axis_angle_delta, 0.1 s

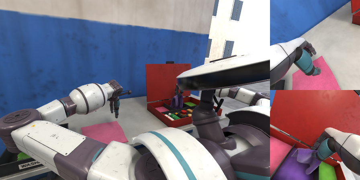R 877 -552 973, 28 0 -96, 96 -3 28, 4, tips 19 41 153, 30 64 154, 6 65 155. L 786 114 932, 0 -4 -100, -100 6 0, 65, tips 21 -15 154, 30 -101 155, 6 -100 155. Base. Camera -59 343 1361, 87 -40 -28, -41 -91 2

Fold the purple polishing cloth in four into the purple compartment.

right position: -0.1 -0.9 2.8; rotation: 0.04 0.28 -0.96 7.3; gripper: 0.0; thumb: 0.4 1.7 -0.5; index: 0.0 -0.8 -0.3; middle: 0.0 -0.6 -0.3
left position: -0.1 0.0 0.0; rotation: 0.19 0.98 0.02 0.2; gripper: 6.5; thumb: 0.0 0.1 0.0; index: 0.0 -0.1 0.0; middle: 0.0 0.0 0.0
base: 0.0 0.0 0.0
